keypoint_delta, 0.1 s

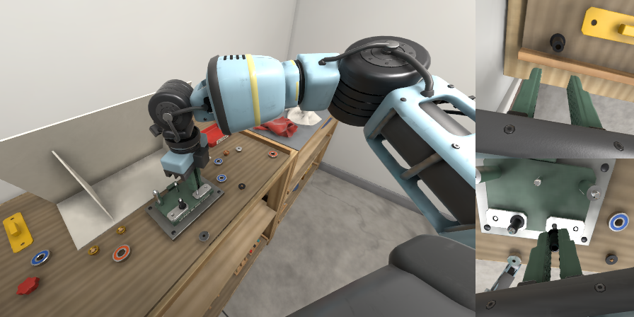R -110 336 285, 0 100 0, 31 0 95, 11. L -662 349 202, 0 100 0, 78 0 -62, 32. Base. Camera 1291, 0 66 75, 100 0 0

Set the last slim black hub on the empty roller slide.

R500514500503499510497499490 L500500500 B500500500
